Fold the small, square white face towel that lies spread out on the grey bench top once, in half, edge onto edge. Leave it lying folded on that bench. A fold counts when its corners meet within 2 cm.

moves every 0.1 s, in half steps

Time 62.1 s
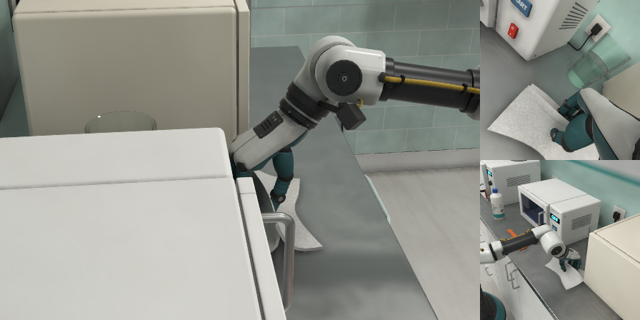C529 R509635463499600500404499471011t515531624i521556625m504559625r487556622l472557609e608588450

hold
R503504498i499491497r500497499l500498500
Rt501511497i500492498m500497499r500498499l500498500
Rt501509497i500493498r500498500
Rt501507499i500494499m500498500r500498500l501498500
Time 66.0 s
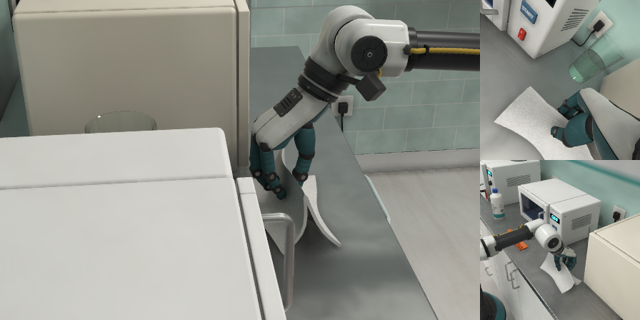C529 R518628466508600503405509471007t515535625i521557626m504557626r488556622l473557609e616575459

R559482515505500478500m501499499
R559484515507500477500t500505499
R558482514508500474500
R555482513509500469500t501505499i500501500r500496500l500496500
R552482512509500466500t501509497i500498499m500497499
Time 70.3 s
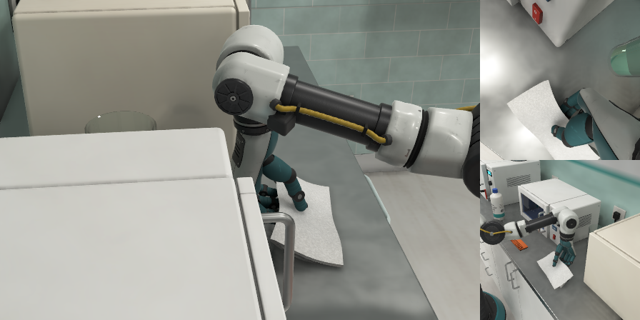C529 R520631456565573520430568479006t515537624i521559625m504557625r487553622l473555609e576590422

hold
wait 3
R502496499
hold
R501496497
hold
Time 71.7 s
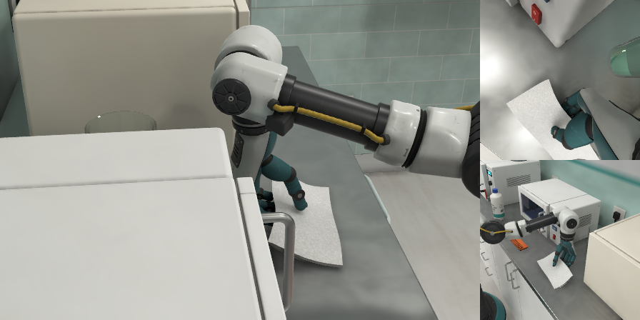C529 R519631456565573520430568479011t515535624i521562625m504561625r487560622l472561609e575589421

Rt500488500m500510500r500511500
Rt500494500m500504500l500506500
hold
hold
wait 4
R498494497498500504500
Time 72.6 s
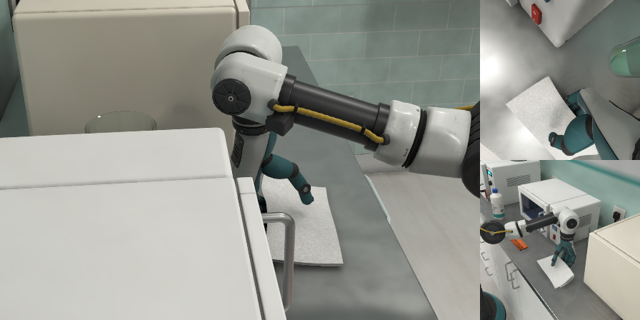C529 R519631456565573520430568479031t515524624i521570625m504570625r487571622l472573609e575589421

R491490494496500509500
R481486493493502519500
R472488489492500529500
R467488488489500532500
R466490486489500532500
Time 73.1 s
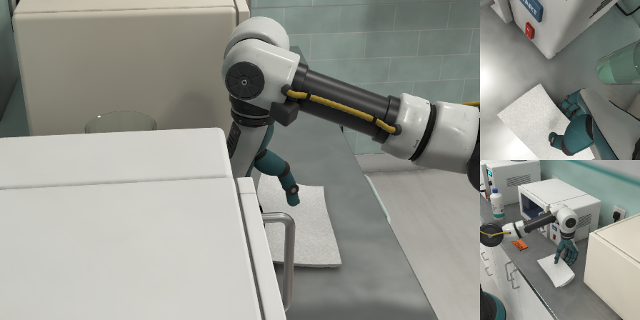C529 R513630454552584516420555476031t515524624i521570625m504570625r487571622l472573609e578590425

R469486488491502531500
R476480491491500531500
R486470492492500529500
R496458498493500523500
R503456498495500515500
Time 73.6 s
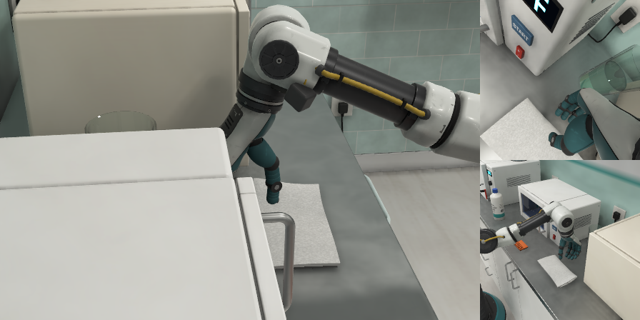C529 R507625452531595509409532473031t515524624i521570625m504570625r487571622l472573609e586592432

R503460498496500509500
R502472496
hold
hold
hold
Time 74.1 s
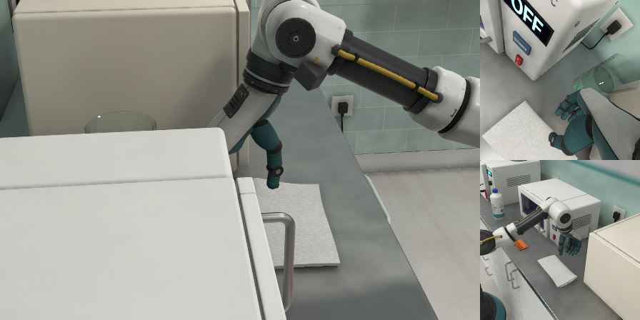C529 R507620452527596508408528472031t515524624i521570625m504570625r487571622l472573609e588590435

R510498513500504504500
R517502527500510507500
R528506546498516513500
R531510554498520515500
R534510559498522515500
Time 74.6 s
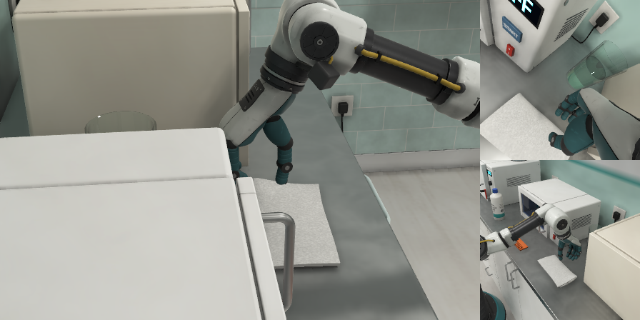C529 R510622460520598505404521481031t515524624i521570625m504570625r487571622l472573609e599588445

R533510557498522515500
R531508554498520515500
R526506545498516513500
R514508527498510508500
R503510508
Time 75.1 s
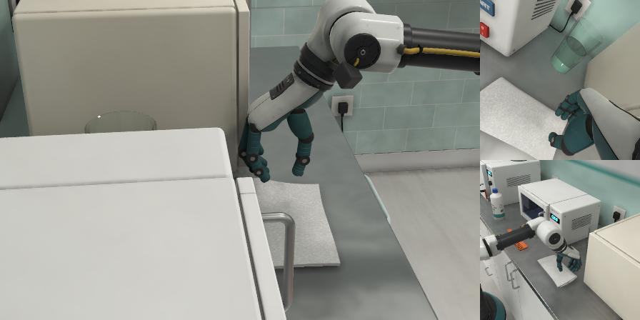C529 R516624472511599501401511495031t515524624i521570625m504570625r487571622l472573609e614578457

R494516499
R492520498
R492524498
R491522496
R492518498
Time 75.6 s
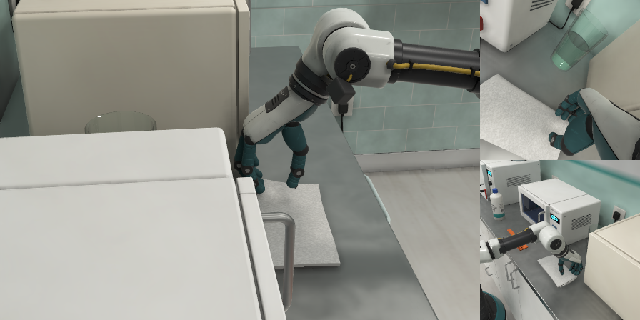C529 R514630472510600500401510496031t515524624i521570625m504570625r487571622l472573609e611583453

R493514497
hold
R501496497
R503474498
R502450496
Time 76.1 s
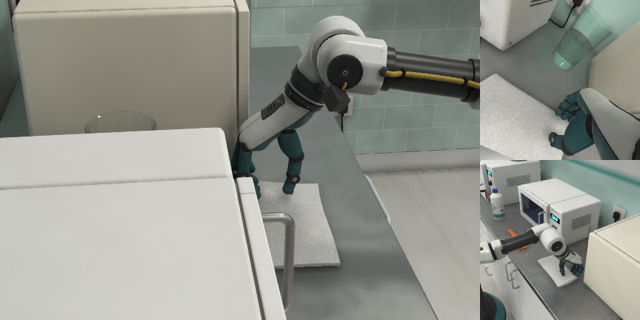C529 R513632472510600500401510496031t515524624i521570625m504570625r487571622l472573609e609585452

R502422492501498497500
R500408481500494493500
R498412463502486485500
R497426446502480477500
R496444432505476474500
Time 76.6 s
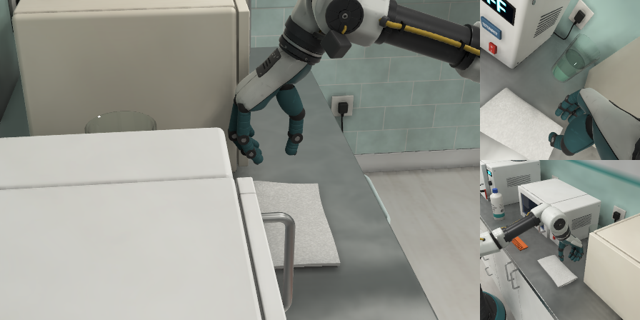C529 R513613466518598503402519488031t515524624i521570625m504570625r487571622l472573609e603581451

R496458432505476474500
R498472440506478475500
R499480453503482479500
R501488471502488487500
hold
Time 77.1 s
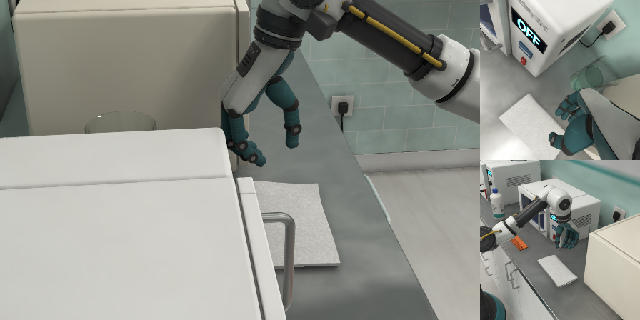C529 R513607455534594510410535474031t515524624i521570625m504570625r487571622l472573609e586585438

hold
hold
hold
hold
hold
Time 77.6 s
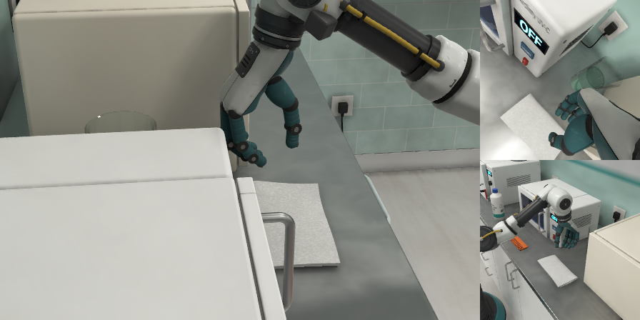C529 R513606454535593510411536473031t515524624i521570625m504570625r487571622l472573609e586585438

hold
hold
hold
hold
hold
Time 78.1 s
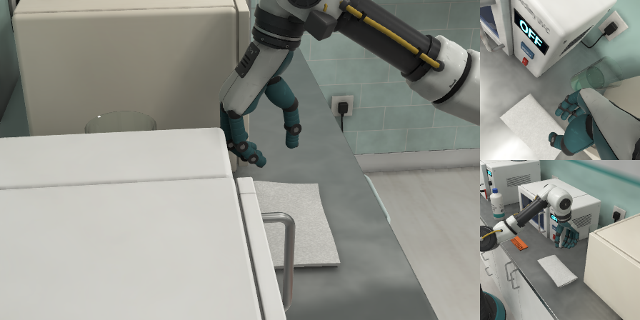C529 R513606454535593510411536473031t515524624i521570625m504570625r487571622l472573609e586585438

done
